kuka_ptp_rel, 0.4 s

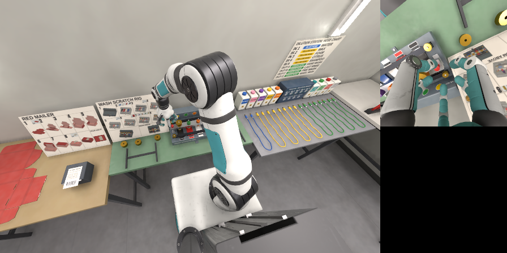R joints -21 26 106 -1 46 14, 550 186 169, 3 -1 -100, 99 13 3, 52, tips 0 -34 146, 32 -10 146, 20 27 146, -20 27 146, -32 -10 146. Torso joints 721. Base. Head -14 54. Camera 13 170 837, 56 -15 -81, -25 -97 0

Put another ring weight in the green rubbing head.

PTP_REL {A1 -7.47, A2 4.58, A3 -2.69, A4 -1.78, A5 -4.10, A6 14.41}
GRIP(52.1)
